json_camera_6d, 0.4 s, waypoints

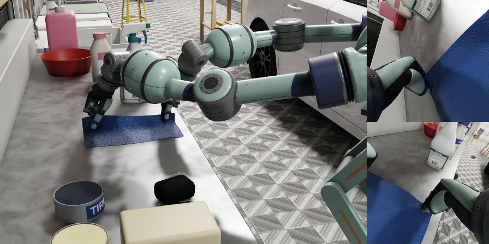R -51 -19 1374, -17 98 13, -35 -18 92, 0, tips 19 38 126, 21 52 126, 6 45 62, -10 43 56. L -258 9 1302, -34 94 6, 35 18 -92, 0, tips 14 -35 125, 17 -50 125, 7 -46 62, -11 -44 56. Camera 1419, -1 -93 -37
{"right": {"position": [-0.051, -0.019, 1.374], "rotation": [-0.922, -0.107, -0.373, -0.351, -0.181, 0.919], "gripper": 0.000, "thumb": [0.019, 0.038, 0.126], "index": [0.021, 0.052, 0.126], "middle": [0.006, 0.045, 0.062], "ring": [-0.010, 0.043, 0.056]}, "left": {"position": [-0.258, 0.009, 1.302], "rotation": [0.871, 0.294, 0.392, 0.352, 0.182, -0.918], "gripper": 0.000, "thumb": [0.014, -0.035, 0.125], "index": [0.017, -0.050, 0.125], "middle": [0.007, -0.046, 0.062], "ring": [-0.011, -0.044, 0.056]}}

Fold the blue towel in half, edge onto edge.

{"right": {"position": [-0.052, -0.020, 1.374], "rotation": [-0.922, -0.107, -0.373, -0.351, -0.181, 0.919], "gripper": 0.000, "thumb": [0.017, 0.056, 0.120], "index": [0.020, 0.037, 0.120], "middle": [0.006, 0.045, 0.062], "ring": [-0.010, 0.043, 0.056]}, "left": {"position": [-0.258, 0.010, 1.304], "rotation": [0.872, 0.293, 0.393, 0.352, 0.183, -0.918], "gripper": 0.000, "thumb": [0.017, -0.050, 0.120], "index": [0.020, -0.034, 0.118], "middle": [0.007, -0.046, 0.062], "ring": [-0.010, -0.043, 0.055]}}
